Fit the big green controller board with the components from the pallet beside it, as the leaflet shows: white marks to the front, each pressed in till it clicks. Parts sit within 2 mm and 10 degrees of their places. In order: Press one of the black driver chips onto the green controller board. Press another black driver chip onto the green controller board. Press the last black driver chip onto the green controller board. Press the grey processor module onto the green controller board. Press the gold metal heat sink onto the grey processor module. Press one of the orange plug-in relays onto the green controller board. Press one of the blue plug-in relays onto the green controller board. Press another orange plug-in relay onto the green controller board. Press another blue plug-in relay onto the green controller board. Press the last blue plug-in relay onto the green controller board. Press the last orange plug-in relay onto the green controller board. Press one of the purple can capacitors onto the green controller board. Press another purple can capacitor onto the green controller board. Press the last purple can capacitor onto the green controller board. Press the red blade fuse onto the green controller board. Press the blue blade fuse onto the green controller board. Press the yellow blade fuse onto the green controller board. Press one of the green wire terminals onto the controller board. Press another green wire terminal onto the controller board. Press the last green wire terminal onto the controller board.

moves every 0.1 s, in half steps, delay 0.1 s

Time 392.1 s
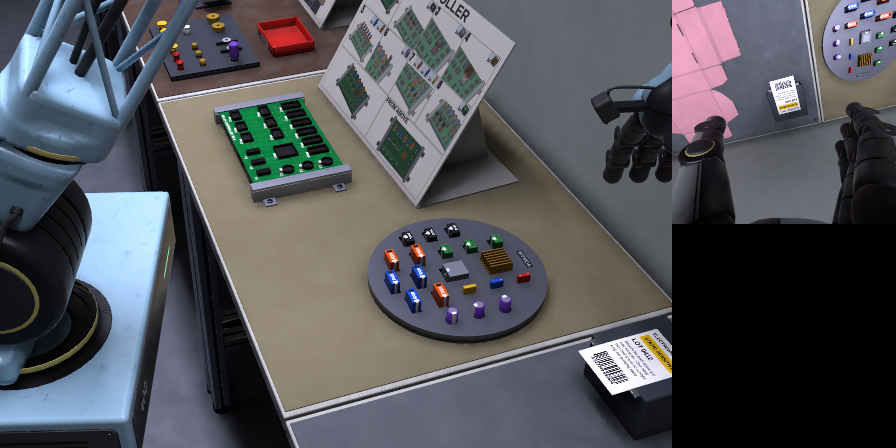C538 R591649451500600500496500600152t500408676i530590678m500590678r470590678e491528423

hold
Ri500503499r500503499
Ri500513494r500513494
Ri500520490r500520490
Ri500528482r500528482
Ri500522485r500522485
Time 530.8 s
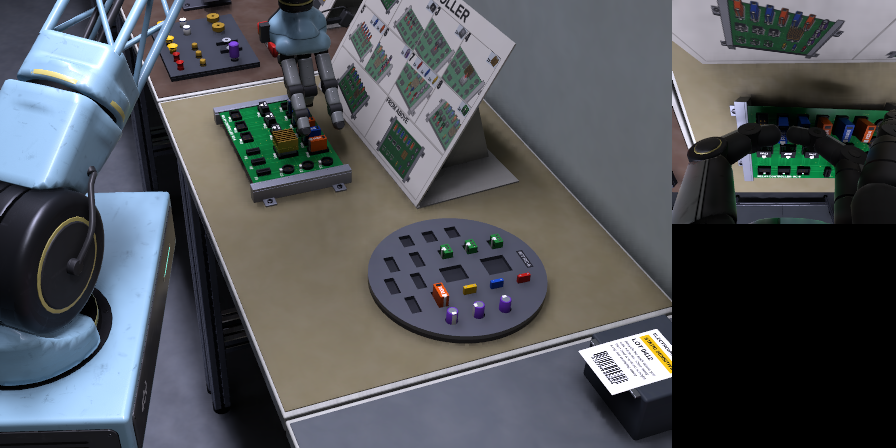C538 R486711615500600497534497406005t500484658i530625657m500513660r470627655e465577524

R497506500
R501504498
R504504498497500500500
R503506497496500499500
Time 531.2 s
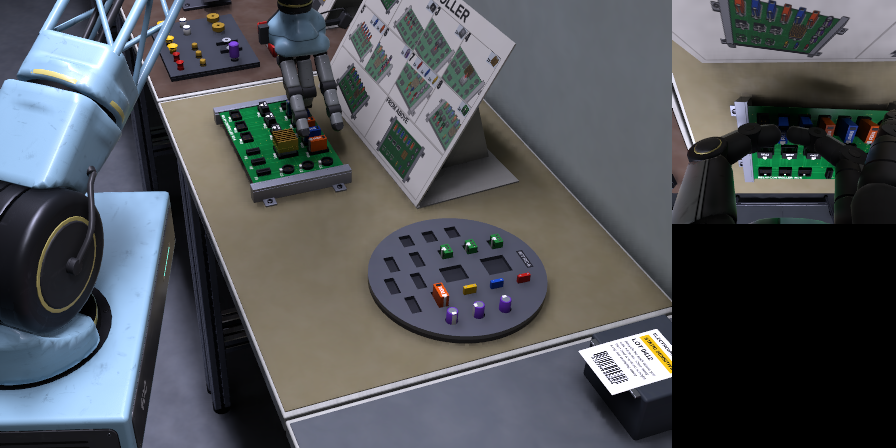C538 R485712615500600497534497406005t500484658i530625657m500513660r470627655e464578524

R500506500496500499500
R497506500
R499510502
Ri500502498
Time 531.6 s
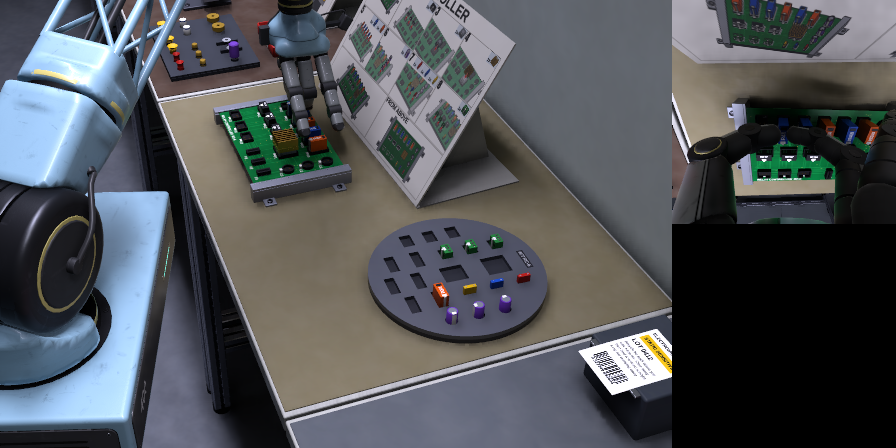C538 R486713615500600494534494406006t500484658i530625657m500513660r470627655e464580525

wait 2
R500504500t500501499i500501499m500497499
R500500500t500500501i500499500m500499500
Rt500499500m500501500
R500498500e505500497
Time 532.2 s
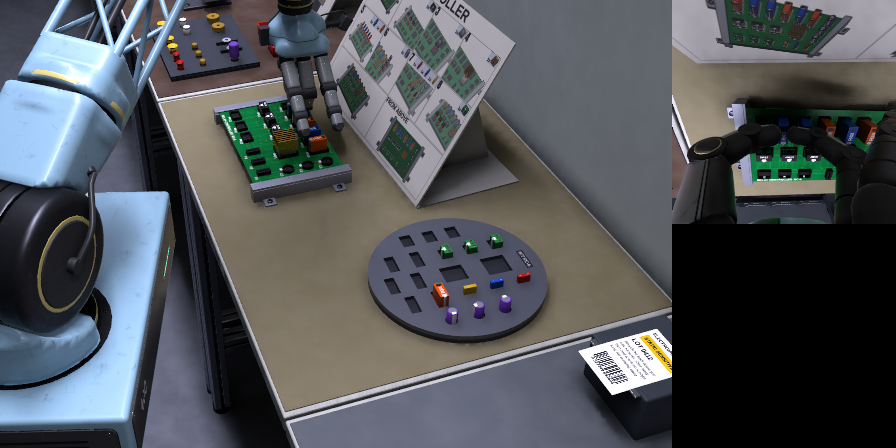C538 R485713615500600494534494406006t500484657i530624658m500514660r470627655e464580526

R500494500i500503497e505498497
R500488497t500499500e501492496
R500480497m500501500r500499501e500488494
R502476494e499484492
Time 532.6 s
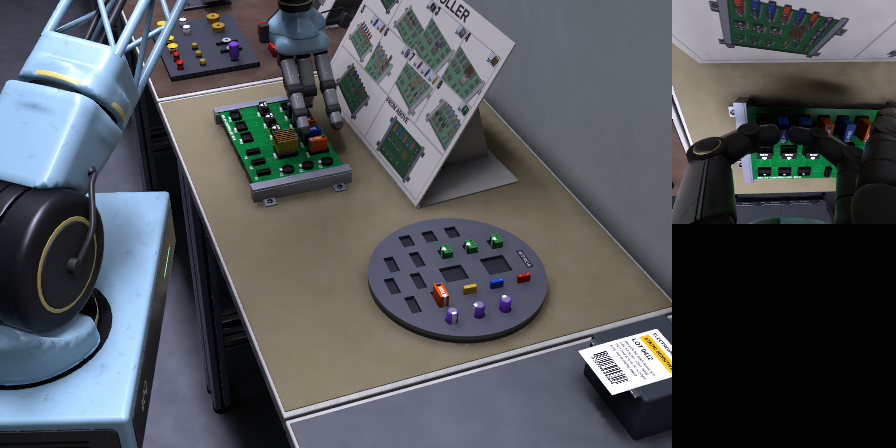C538 R485711615500600494534494406007t500484657i530621660m500515660r470627655e465579525

R514478475e507472482
R526484448i500505496r500499501e515458470
R536490423e522448458
R541494409e525446453
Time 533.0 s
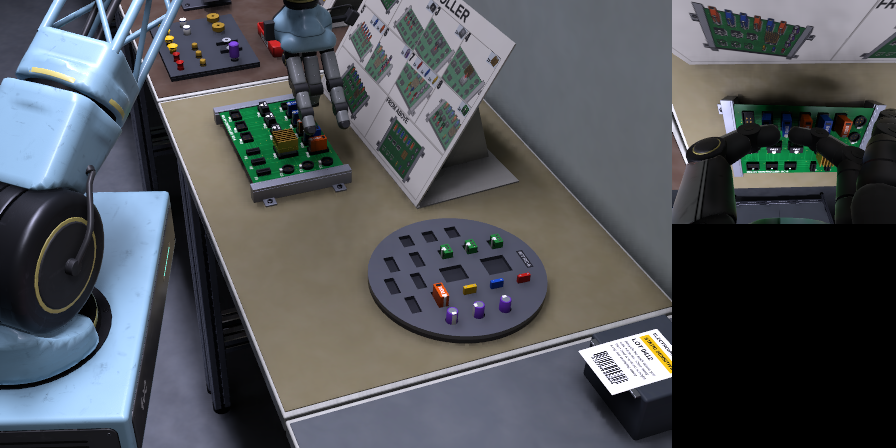C538 R489708608500600494534494406008t500483657i530623659m500515660r470626656e466573521

R543496403i500501499e526448451
R544498401e527452452
R544498401497496500500e527456452
R543498403497492500500e526460451
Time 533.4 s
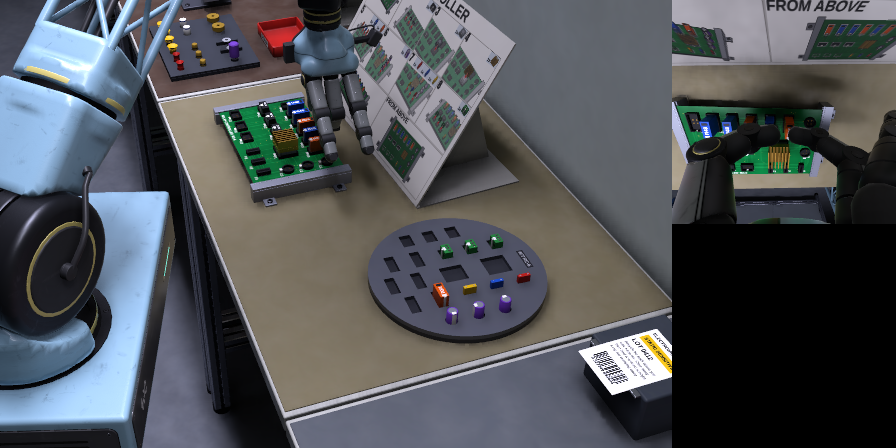C538 R499707587500600494534495406009t500483657i530625656m500515660r470625657e471561510

R543498403498480499500e528462448
R545498404498466499500
R545498404500454500500
R542498404500446500500
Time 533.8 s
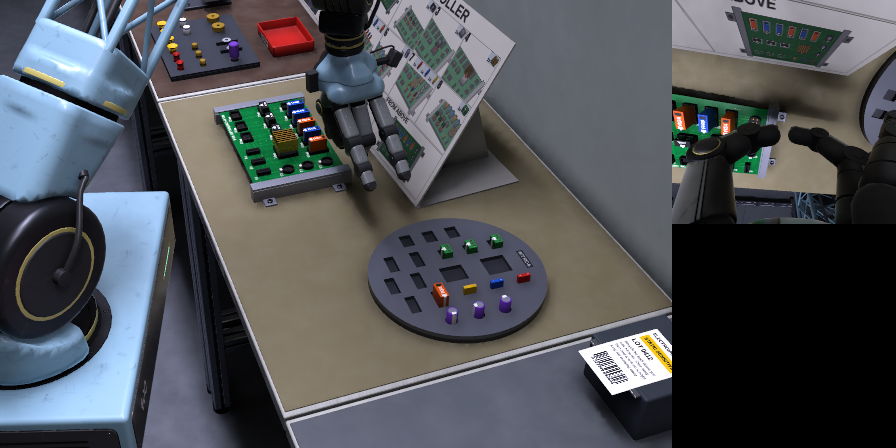C538 R508707566502600495552494415009t500483657i530625656m500515660r470625657e478553499

R542498404498440499500
R543500403498436499500
R543502403499434502500e549480426
R544502401499434502500e550484422
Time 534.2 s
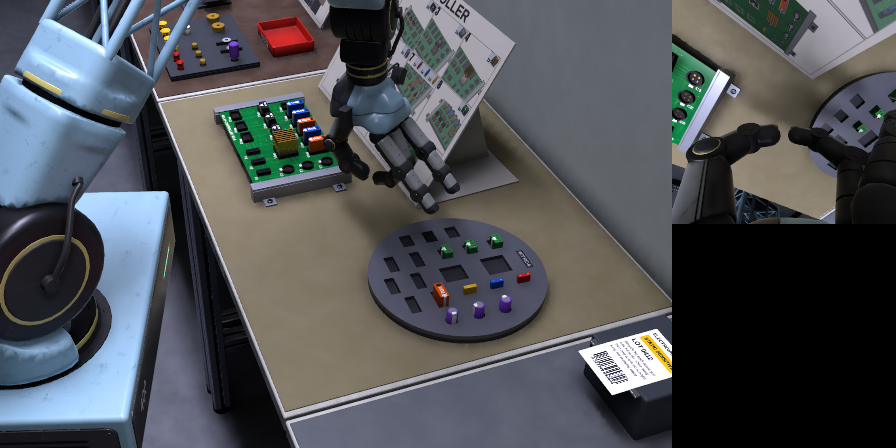C538 R517707545505600496585494447009t500483657i530625656m500515660r470625657e485546485

R546502403500434500500e546484421
R545504404500436500500e545486420
R546504403500440500500
R546506403500446500500
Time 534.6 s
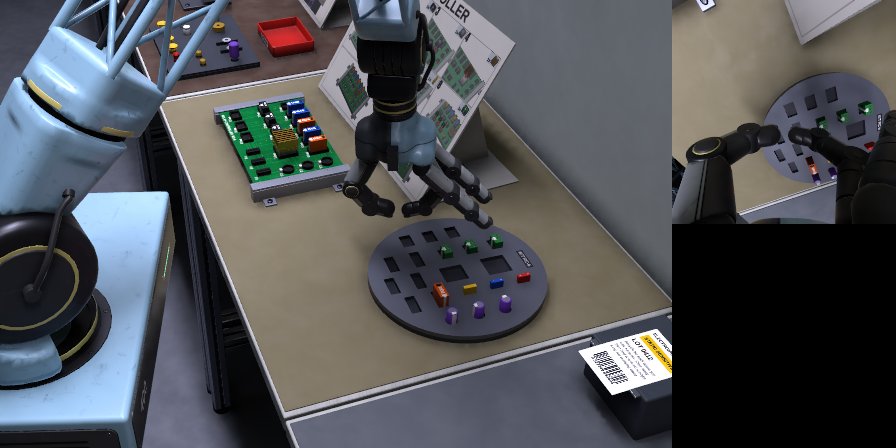C538 R527708524506600499600494494009t500483657i530625656m500515660r470625657e496543468

R542508407500454500500
R538512415499464502500
R534514426499478502500
R528516442500490500500
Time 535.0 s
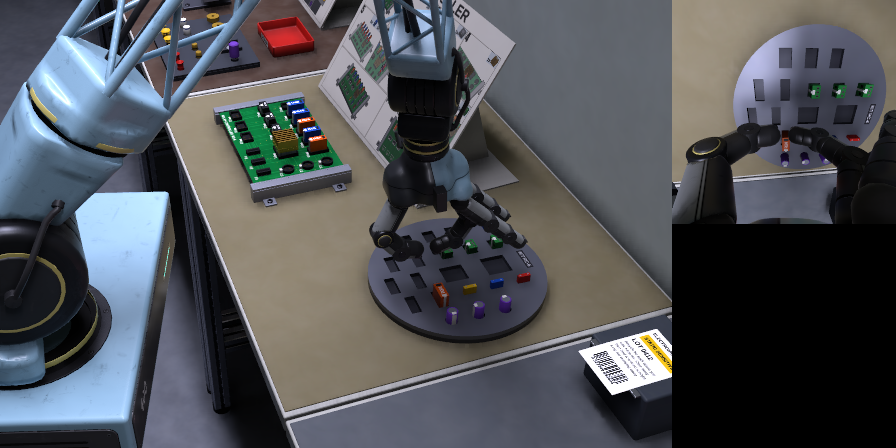C538 R536710505506600501596494527009t500483657i530625656m500515660r470625657e503542452

R515516463500496500500
R510516479
R505514491
R503510497
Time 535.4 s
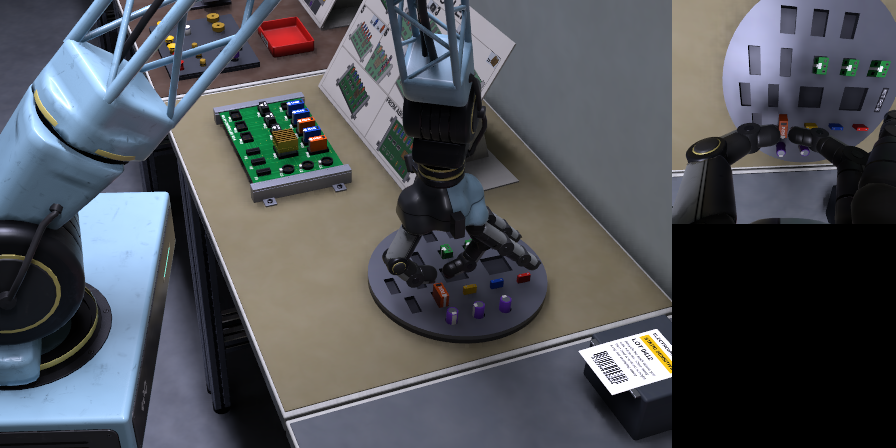C538 R539713498506600502595494530009t500483657i530625656m500515660r470625657e507543447

hold
hold
hold
R498510499e506506502
R498518499e511512509
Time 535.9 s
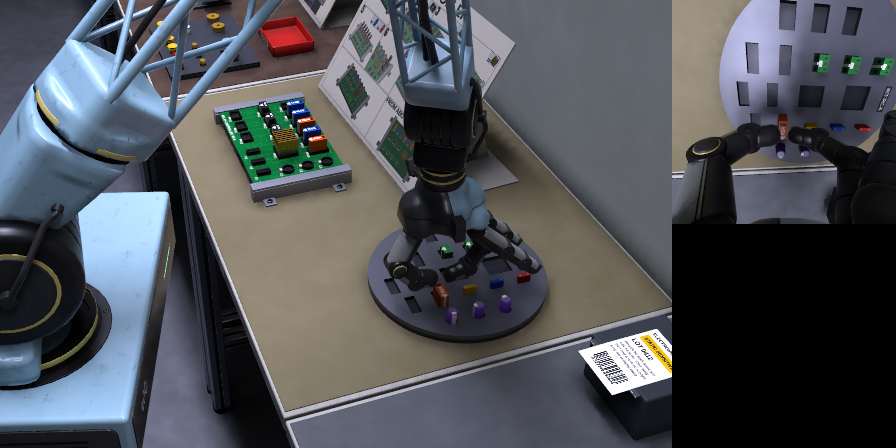C538 R540714498506600502595494529009t500483657i530625656m500515660r470625657e507544448

R500518500e508510509
R500510500e504506508
Re502502504
hold
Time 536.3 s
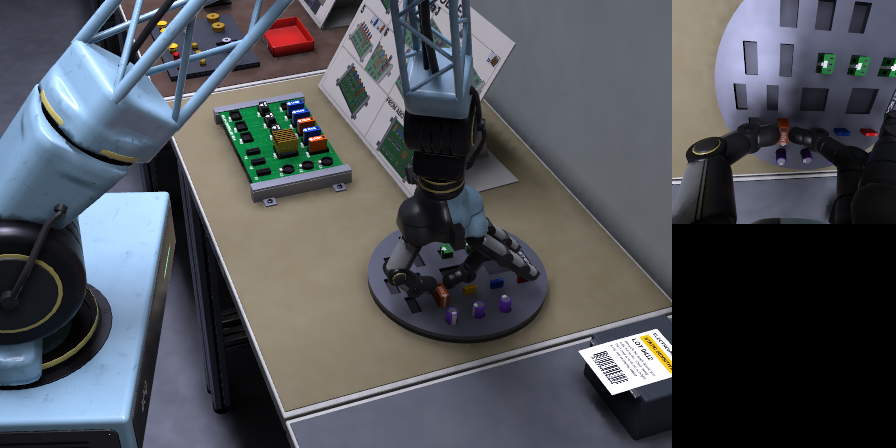C538 R539718498506600502595494529009t500483657i530625656m500515660r470625657e509546449

R500500500
hold
Rt500501500m500499500
Rt500500501
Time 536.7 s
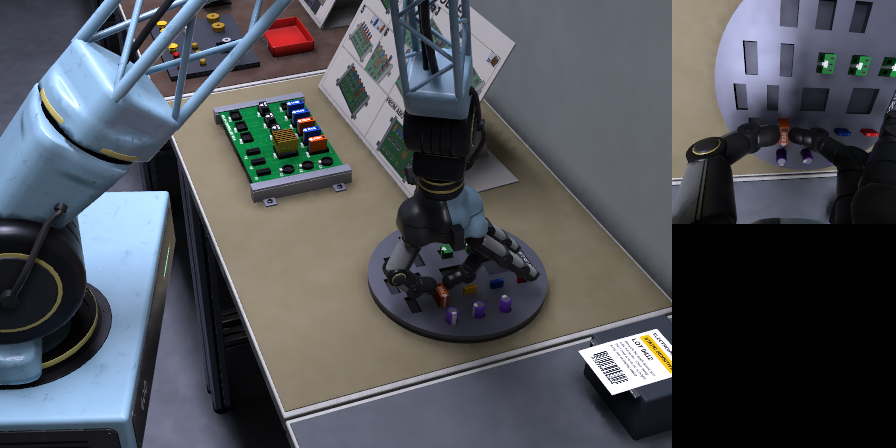C538 R539718498506600502595494529009t500483657i530625656m500515660r470625657e509546449

Rt500503499i500497503m500495498r500498502
Rt500502500i500499500m500498500r500499500
Rt500502499i500499501m500497499r500499501
Rt500502499i500498502m500497499r500498502
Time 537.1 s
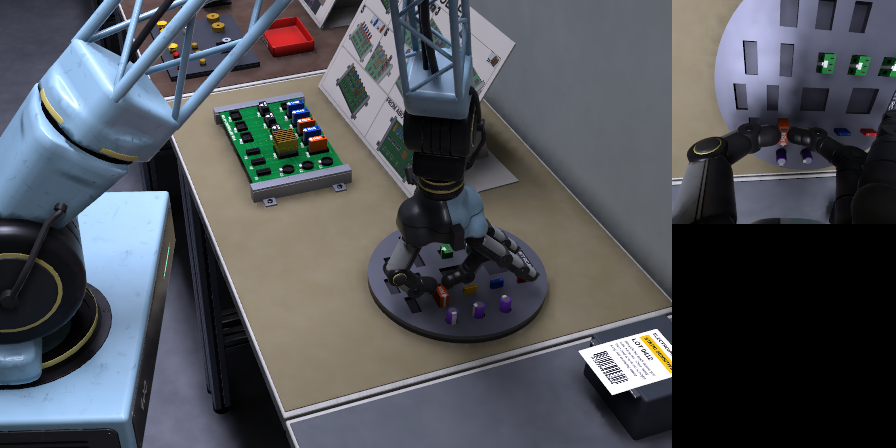C538 R539718498506600502595494529006t500484657i530624658m500514659r470624658e509546449

Ri500498502m500496498r500498502
R500494500t500503499i500497503r500497503
R501486498i500496504m500495498r500496503
R501476498t500504498i500495504m500494497r500495504
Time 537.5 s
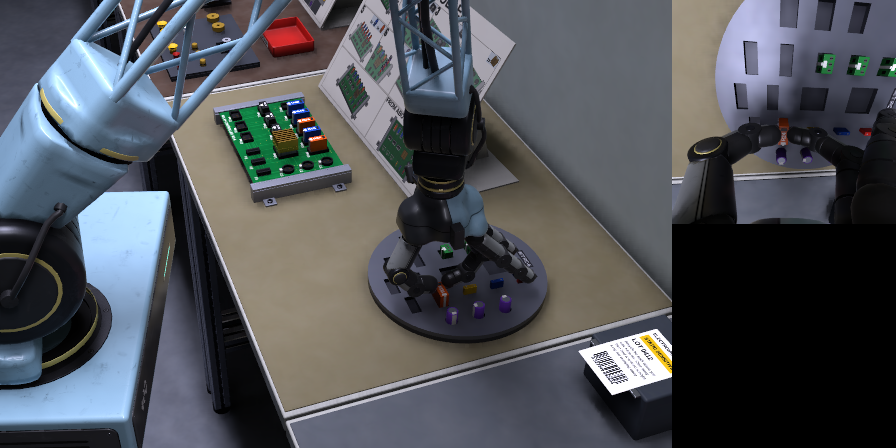C538 R539717498506600501595494529006t500484658i530619662m500514660r470619662e509546449

R500468500i500495504m500493497r500496503
R499468502t500505497i500494505m500492496r500497502
R500474500i500493505r500497502
R500484500m500493497r500498501
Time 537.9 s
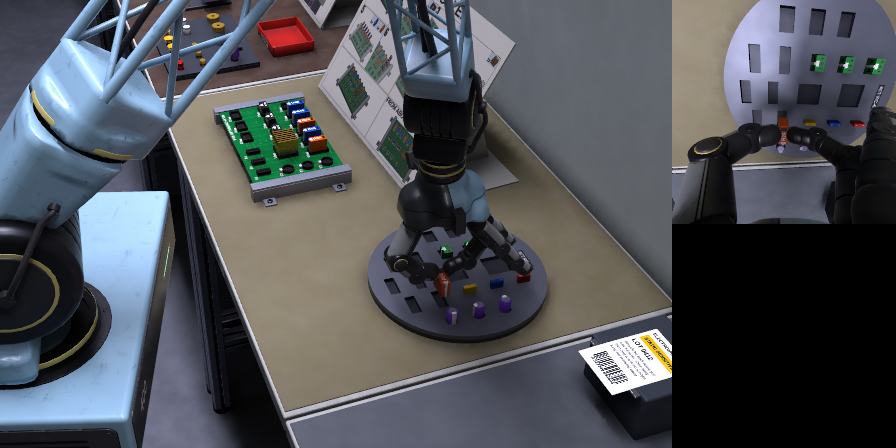C538 R539710498506600501595494529005t500484658i530613667m500513660r470610669e506542446

R500492500t500504498i500496503
R500496500i500496503r500501499
Rm500494497
Ri500499500
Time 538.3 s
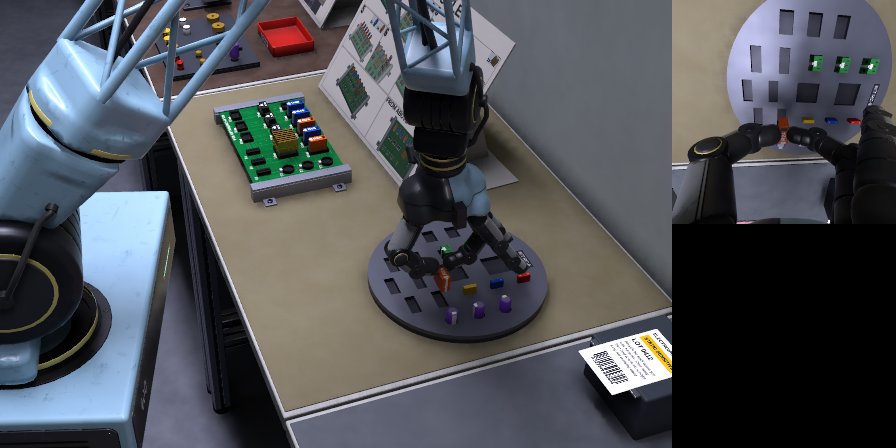C538 R539709498506600502595494529005t500484658i530608670m500513660r470604673e505541444

Rm500495497
Ri500504497r500505497
Ri500510493
Ri500511492
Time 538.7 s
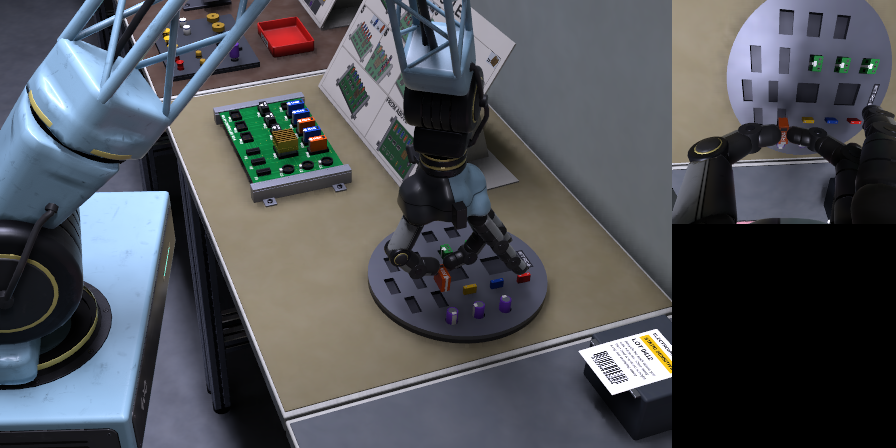C538 R539709498506600502595494529005t500484658i530608670m500513660r470605673e505541444

Rt500503498i500510492r500504497
Ri500509493r500504497
Ri500509492r500504497
hold
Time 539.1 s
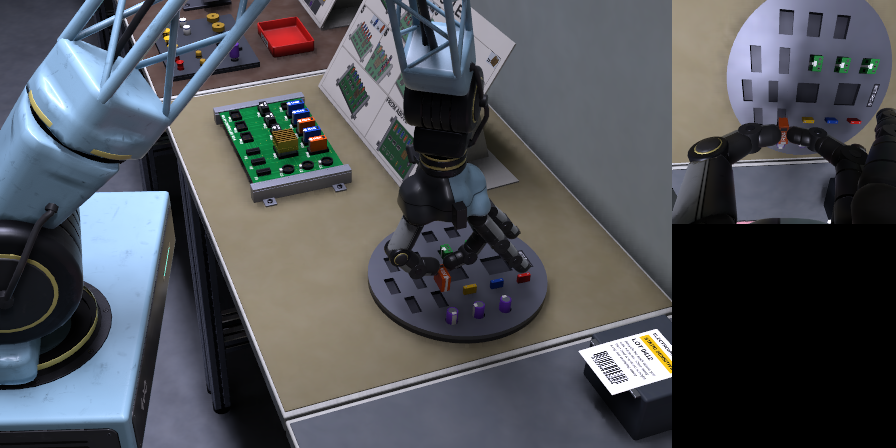C538 R539709498506600502595494529005t500484658i530621660m500513660r470607671e505541444

Ri500504497
hold
hold
R496476507
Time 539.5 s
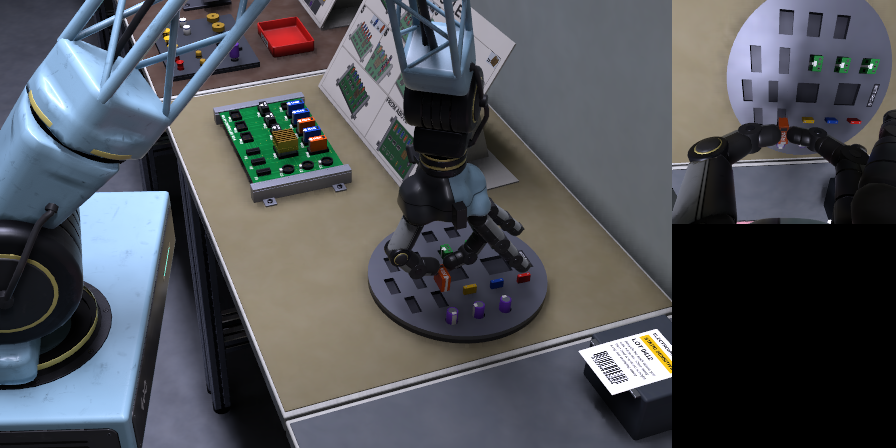C538 R539709498506600502595494529005t500484658i530625656m500513660r470608670e505541444

R490454518500502500500
R478446544500510500500e467476501
R469454571500516500500e468484525
R461466593500522500500e469492549
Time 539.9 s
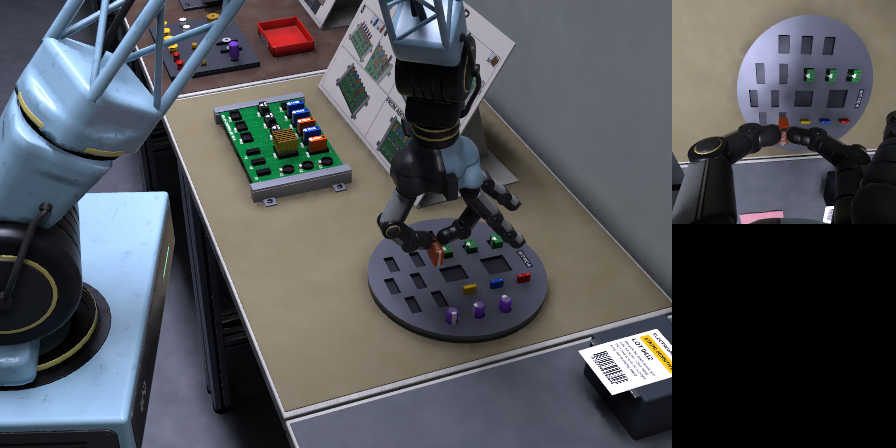C538 R536700504506600502597494525005t500484658i530627655m500513660r470608670e500537443

R453478599500528500500e471500565
R453484602500534500500e473506572
R454488603500538500500e475510573
R454492603500540500500e475516576
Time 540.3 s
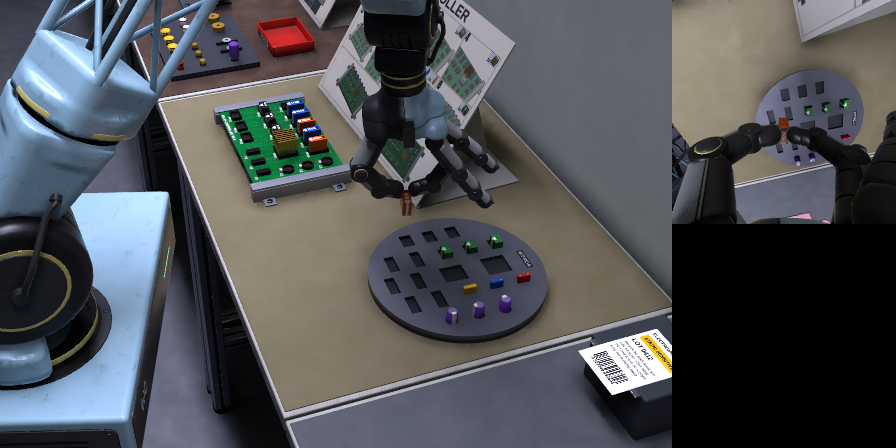C538 R527695526506600500600494502005t500484658i530627655m500513660r470608670e494536456

R453494602500542500500e473518575
R453496602500544500500
R453496602500544500500
R454500600500546500500
